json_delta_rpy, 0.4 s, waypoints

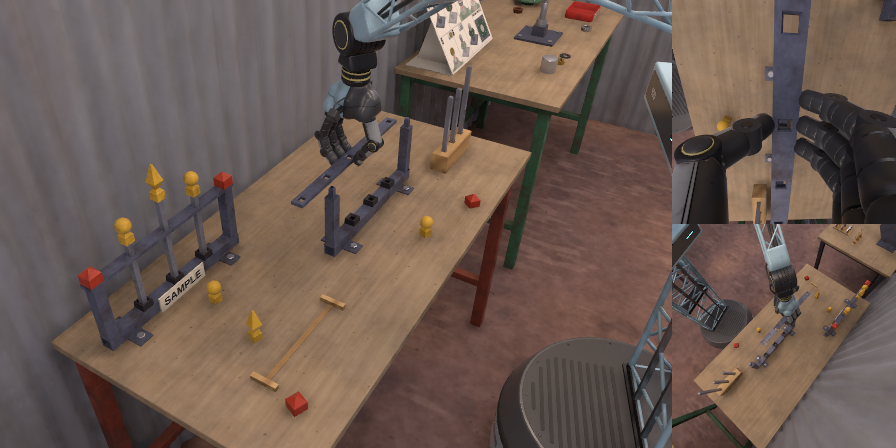R 758 -4 257, 5 -1 -100, 95 -30 5, 22, tips 0 -22 174, 30 23 177, 0 23 177, -30 23 177. Base. Camera 519 1135 964, 18 -77 -61, -97 -23 0

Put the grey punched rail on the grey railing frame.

{"arm": {"position": {"x": -9.3, "y": -121.9, "z": -23.0}, "rotation": {"roll": -0.2, "pitch": -0.1, "yaw": -0.1}, "grip": 0.05, "thumb": {"thumb_x": 0.0, "thumb_y": 19.9, "thumb_z": -8.3}, "index": {"index_x": 0.0, "index_y": -11.8, "index_z": -4.0}, "middle": {"middle_x": 0.0, "middle_y": -12.8, "middle_z": -4.8}, "ring": {"ring_x": 0.0, "ring_y": -11.0, "ring_z": -3.5}}, "base": {"forward": 0.1, "left": 0.0, "turn_left": 0.0}}
